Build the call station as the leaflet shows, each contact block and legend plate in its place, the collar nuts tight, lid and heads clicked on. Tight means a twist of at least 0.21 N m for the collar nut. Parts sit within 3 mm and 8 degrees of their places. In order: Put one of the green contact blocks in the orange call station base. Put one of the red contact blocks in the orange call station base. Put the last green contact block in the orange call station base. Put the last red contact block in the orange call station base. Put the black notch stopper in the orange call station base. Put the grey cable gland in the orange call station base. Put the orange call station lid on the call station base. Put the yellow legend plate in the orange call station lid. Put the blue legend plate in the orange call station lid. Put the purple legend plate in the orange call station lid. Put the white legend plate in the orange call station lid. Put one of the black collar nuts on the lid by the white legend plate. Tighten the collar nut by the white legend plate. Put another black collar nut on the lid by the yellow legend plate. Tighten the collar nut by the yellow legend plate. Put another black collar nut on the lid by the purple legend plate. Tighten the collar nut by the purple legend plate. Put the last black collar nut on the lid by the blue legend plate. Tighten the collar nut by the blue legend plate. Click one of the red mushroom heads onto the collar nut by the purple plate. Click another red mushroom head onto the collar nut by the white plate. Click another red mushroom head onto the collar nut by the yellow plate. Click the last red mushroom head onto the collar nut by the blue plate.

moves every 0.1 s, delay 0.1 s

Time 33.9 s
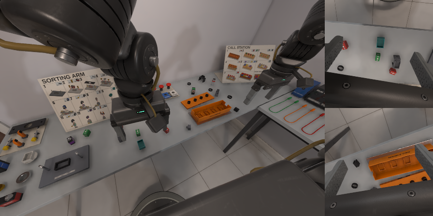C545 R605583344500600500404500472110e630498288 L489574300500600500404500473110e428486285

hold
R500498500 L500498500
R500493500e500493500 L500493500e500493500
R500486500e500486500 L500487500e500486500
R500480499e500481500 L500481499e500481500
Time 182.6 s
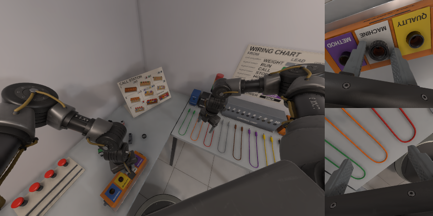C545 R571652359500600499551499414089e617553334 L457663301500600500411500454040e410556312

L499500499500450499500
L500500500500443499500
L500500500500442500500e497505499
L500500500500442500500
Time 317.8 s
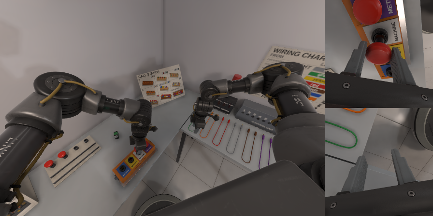C545 R554652354500600500493500400040e606554340 L468653322480598493533500405038e433551315

L500503500
L500504499
L500505500
L500505500
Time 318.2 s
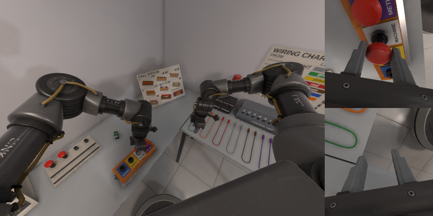C545 R554652354500600500493500400040e606554340 L468654322480598493533500405038e433552315

L500504500
L500499500
hold
hold
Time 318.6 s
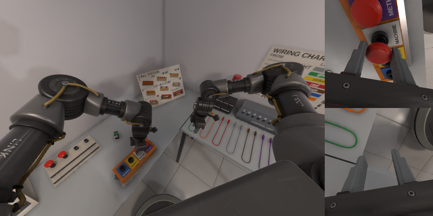C545 R554652354500600500493500400040e606555340 L467655322480598493532500405038e433552316

hold
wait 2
L500504499
L501507499
L501509500
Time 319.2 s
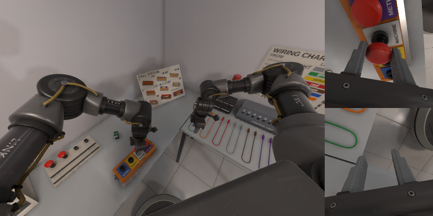C545 R554652354500600500493500400040e606554340 L467655322480598493533500405038e433552316

L501511500
L501511500
L501512499
L501514500
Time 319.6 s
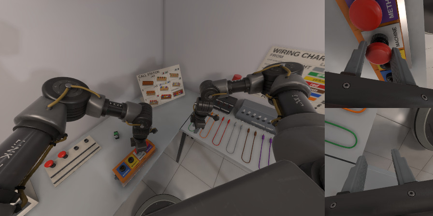C545 R554652354500600500493500400040e606555341 L467658323480598493533500405038e434555316

L501512500
L501509500
hold
L501504500
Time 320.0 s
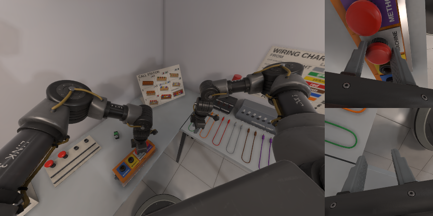C545 R554652354500600500493500400040e606555341 L467661323480598493533500405038e434557316

L501501500
L501500500
hold
hold
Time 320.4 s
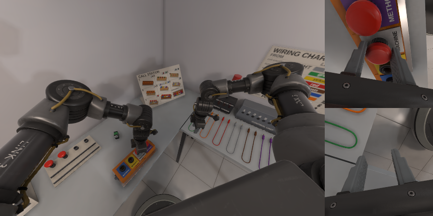C545 R554652354500600500493500400040e606554340 L467661322480598493533500405038e434557315

L501500500500500500510
L501500500500500500509
hold
hold
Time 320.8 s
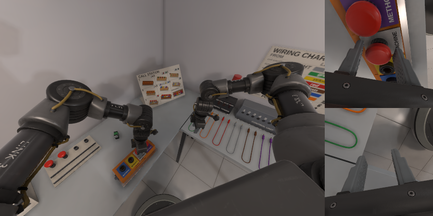C545 R554652354500600500493500400040e606554340 L468661322480598493533500405048e434557315

L499498499
L499488499
L497477500500497500500
L488475499500483500500
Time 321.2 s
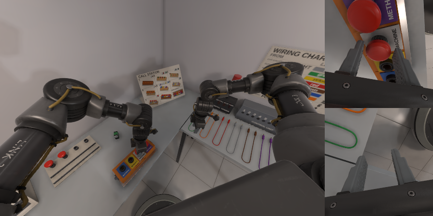C545 R554652354500600500493500400040e606554340 L467658322480598493533500406047e434555315

L477480497500469500500e470480497
L469490496500459499500e463489494
L465497497500455500500e456500492
L465502497499453500500e451510490
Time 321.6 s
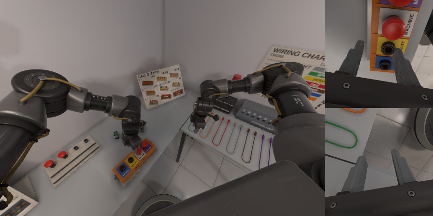C545 R554651354500600500493500400040e606554341 L458650321485598486571500430047e423548314

L466502498500453500500e450510487
L467503497500453500500e450510484
L467502497500454500500
L466501498500453500500
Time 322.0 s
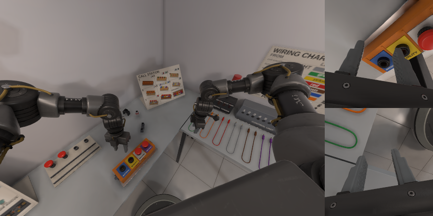C545 R554652354500600500493500400040e606554340 L444652321498598479600500491047e402552309

L467502499500454500500
L467502499500454500500
L466502499500453500500
L466502500500454500500
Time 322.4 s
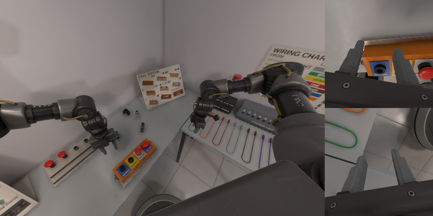C545 R554652354500600500493500400040e606554340 L430652321511598482584500555047e383557299

L466502500500453500500e464507467
L466502501501453500500e466504464
L466502501501454500500
L465502501500453500500
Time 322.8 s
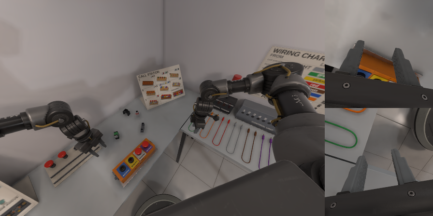C545 R554652354500600500493500400040e606555340 L415654321520598494531500595047e367560285

L464501501500453500500
L464502501500453500500
L464502501500454500500
L463502500500454500500
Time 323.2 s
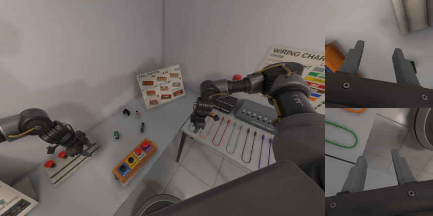C545 R554652354500600500493500400040e606555340 L400654322520598507464500593047e357564271

L462502501501453500500
L462502500501453500500
L462502500500453500500
L462502499500453500500
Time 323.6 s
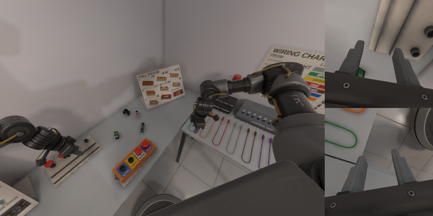C545 R554652354500600500493500400040e606555340 L387655322512598517418500558047e351566260

L463501500500453500500
L461502498500453500500e497501492
L462501499500454500500e499499498
L463502498500455500500
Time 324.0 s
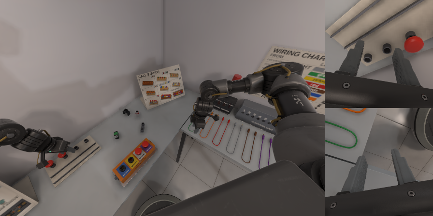C545 R554652354500600500493500400040e606554340 L369656322497598520401500485047e349567255

L467501498500458500500
L473501498500467501500
L481501499500476501500
L490501499500487500500
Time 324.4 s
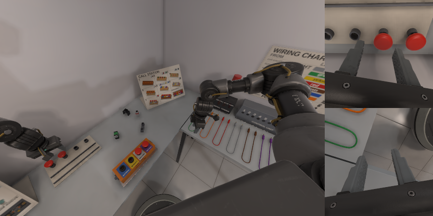C545 R554652354500600500493500400040e606554340 L357656321488598517420500439047e349568255

L497500499
hold
hold
L499509501500500501505
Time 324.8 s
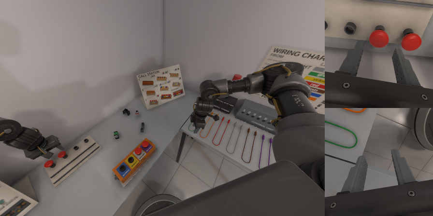C545 R554652354500600500493500400040e606554340 L354656321486598515428500431047e349568256

L497519503
L495527504
L495528504501501500500e504510505
L496523503
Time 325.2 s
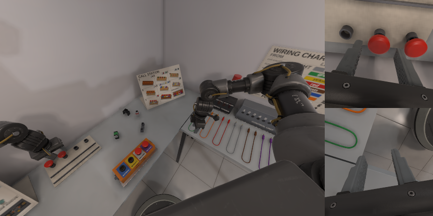C545 R554652354500600500493500400040e606554340 L353663322485598515428499430052e351572257

L498516502
L499509501
hold
hold
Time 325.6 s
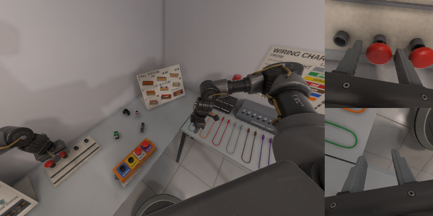C545 R554652354500600500493500400040e606555340 L352671323485598516428500431052e352575259

hold
L500500499500500500460
L500500500500500500460
L500500500500500500460
L500499500500500500490
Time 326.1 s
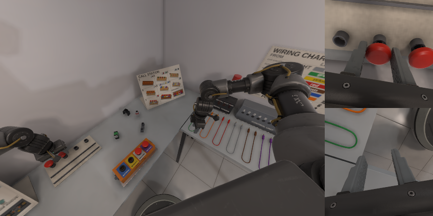C545 R554652354500600500493500400040e606554340 L352671323485598516428500431038e352575259

L500493500500500500490
L500482500500500500490
L501468500
L502455499
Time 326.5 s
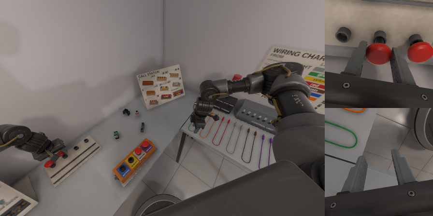C545 R554652354500600500493500400040e606554340 L352668323485598516428500431038e351573258

L513457499499505500500
L529469498499512500500
L541483497499517500500
L546493496500518500500e502495506
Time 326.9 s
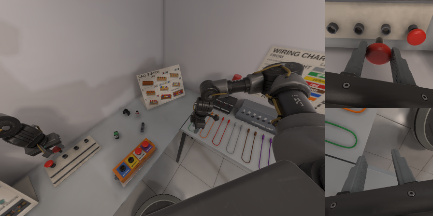C545 R554652354500600500493500400040e606554341 L360651322487598517421500439038e349566257

L548497496500519500500
L549499495499519499500
L549499495499520499500
L549499496500520499500e508493518
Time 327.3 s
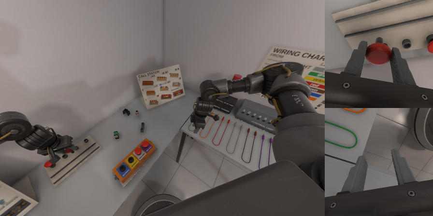C545 R554652354500600500493500400040e606554341 L379649320492598520407500463038e350565259

L548499496500519500500e509491521
L548498495500519500500
L548499495499519500500
L547499496499519500500e516494528
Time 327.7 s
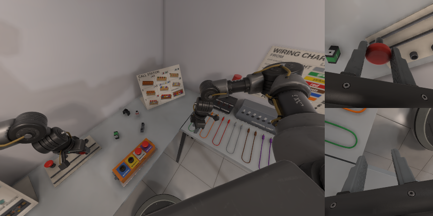C545 R554652354500600500493500400040e606554340 L399649318497598521400499490038e354564268

L547499496500519500500e519491530
L548498495500519499500e520496528
L549498494499520499500e524500529
L547498495499519500500
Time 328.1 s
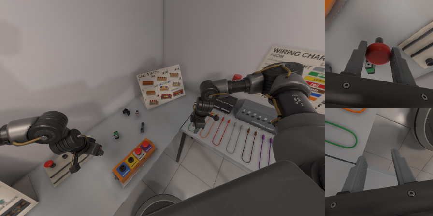C545 R554652354500600500493500400040e606554340 L419648316504598521402500518038e362562279

L547499495500519500500e529497531
L548499495500519500500e532490533
L547498495500519500500
L548498495500519500500
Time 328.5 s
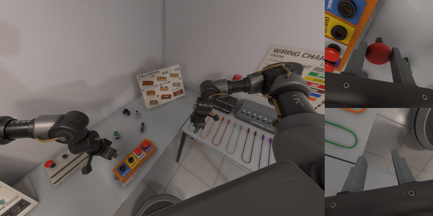C545 R554652354500600500493500400040e606554340 L439648314509598519410499544038e375560292

L543501495500517499500
L536506496500514499500
L523510497500510500500
L512513498500505500500
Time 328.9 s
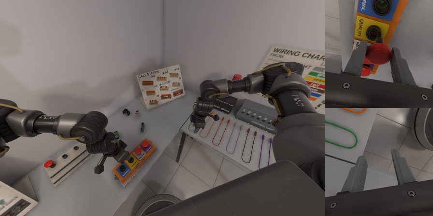C545 R554652354500600500493500400040e606554340 L456649312513598516423500563038e388562302

L504512499500502500500
L501506500
hold
L500500500
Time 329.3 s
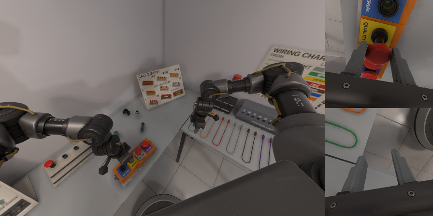C545 R554652354500600500493500400040e606554340 L458653312513598516425500566038e391566303

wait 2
L499501500
L499502500
L500503499
L500503500
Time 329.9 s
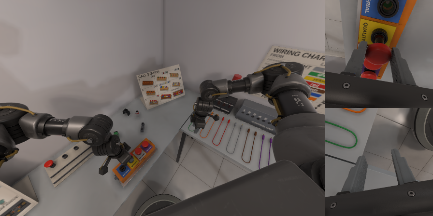C545 R554652354500600500493500400040e606554340 L458653312513598516425500566038e391566303

L500504500
L500504500
L500505500
hold
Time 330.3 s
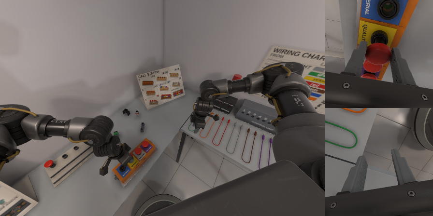C545 R554652354500600500493500400040e606554340 L458655311513598516425500566038e391568303

hold
L500500500
hold
hold
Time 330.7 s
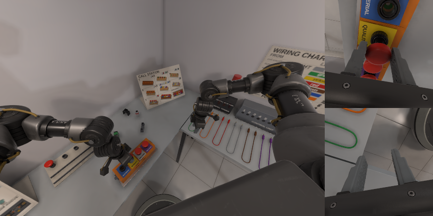C545 R554652354500600500493500400040e606554340 L458655312514598516425500566038e391568303

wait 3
L500503499
L500507499
L500509499
L500510500
L500510500
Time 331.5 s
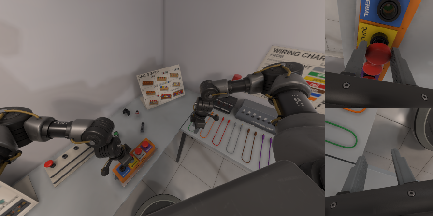C545 R554652354500600500493500400040e606554341 L458657312513598516425499566038e391570303

L500512500499500500500
L500514500
L500512500
L500509499
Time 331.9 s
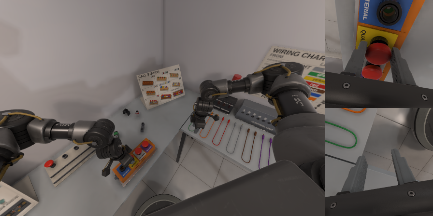C545 R554652354500600500493500400040e606555341 L458660312513598516425500566038e391572302

hold
L500503500
L500500500
hold
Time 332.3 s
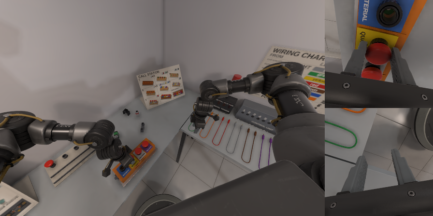C545 R554652354500600501493500400040e606555341 L458661312514598516425500566038e390573302

hold
hold
L500500499500500500510
L500500499500500500509
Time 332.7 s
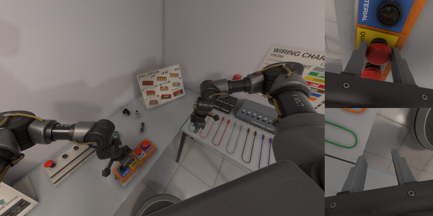C545 R554651354500600500493500400040e606554341 L458661312514598516425500566038e391573302

hold
L500499500
L499493500
L499483500
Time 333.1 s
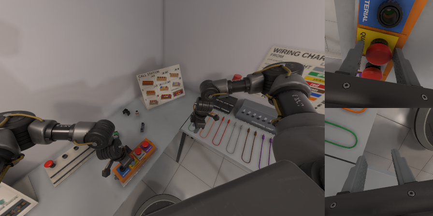C545 R554651354500600500493500400040e606554340 L458661311514598516425500566047e391573302

L491476500500497500500
L477476499500491500500
L464484499500486500500
L454494498500483500500
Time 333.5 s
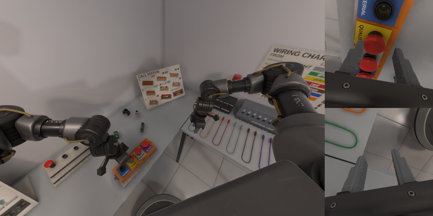C545 R554652354500600500493500400040e606554340 L453652311513598516421500561047e387566301

L451501498500482499500e462496469
L451503498500482500500e462497468
L451503498500482500500e468496467
L451503498500482500500
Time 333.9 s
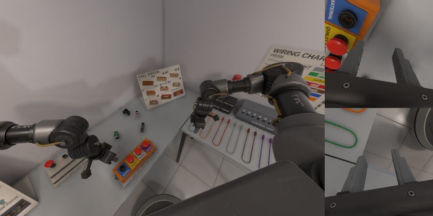C545 R554652354500600500493500400040e607555340 L434652311509598519408500540047e372564289

L451502498500482500500
L451502498500481500500
L451502498500481500500
L451503498500482500500
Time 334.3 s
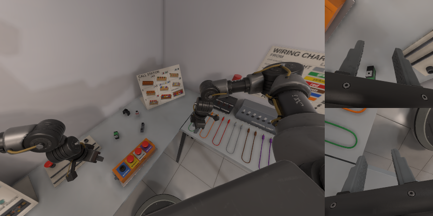C545 R554652354500600500493500400040e606555340 L414653311504598521401501514047e359563274

L451503498500482500500
L451503498500481500500
L451502497500481500500e488496472
L451502497500482501500e489496474
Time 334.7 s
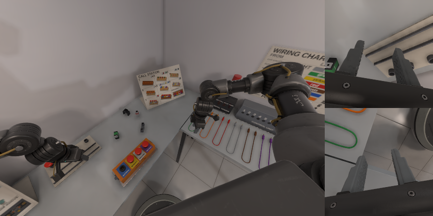C545 R554652354500600500493500400040e606555340 L393654310498598521401501487047e351563260

L451502498500482501500e490496476
L451503498500482500500e493498479
L450503497500481500500e494498481
L450502497500481500500
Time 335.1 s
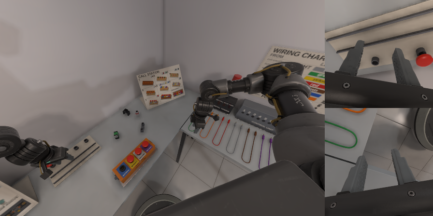C545 R554652354500600500493500400040e606554340 L372655309493598519408501462047e346561250

L452502497500482500500
L455502498500483501500
L462501498500486501500
L471501498500489500500
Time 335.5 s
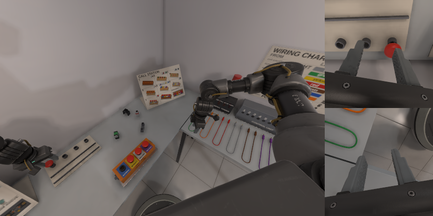C545 R554651354500600500493500400040e606554340 L355656308489598517419501441047e345561245

L482501499500493500500
L492500500
hold
hold
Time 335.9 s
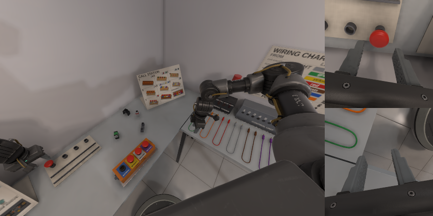C545 R554651354500600500493500400040e606554340 L344656308487598515428501431047e345562244

hold
L499510501501500501505
L497519502
L496526503500500501500
